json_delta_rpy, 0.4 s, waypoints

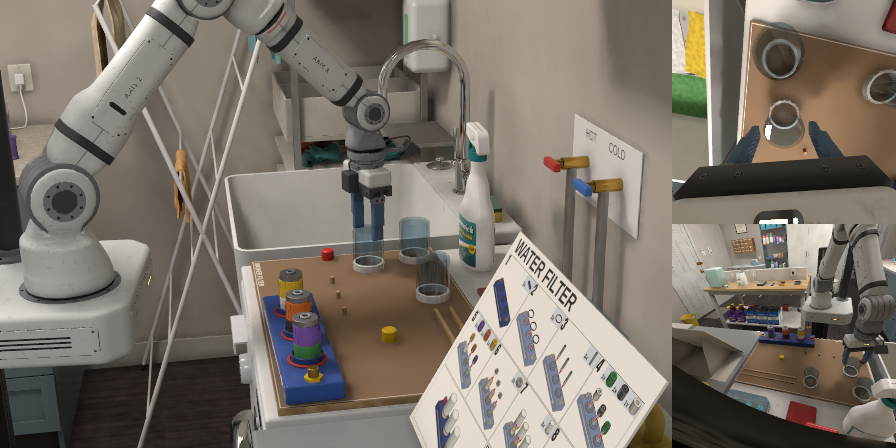R 571 196 93, 0 0 -100, 37 -93 0, 69. Base. Camera 450 -1549 708, 3 94 -33, 100 -5 -3

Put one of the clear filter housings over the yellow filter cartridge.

{"arm": {"position": {"x": -1.0, "y": -0.8, "z": -23.2}, "rotation": {"roll": 0.1, "pitch": -0.3, "yaw": 0.0}, "grip": 0.26}, "base": {"forward": 0.1, "left": 0.0, "turn_left": 0.0}}
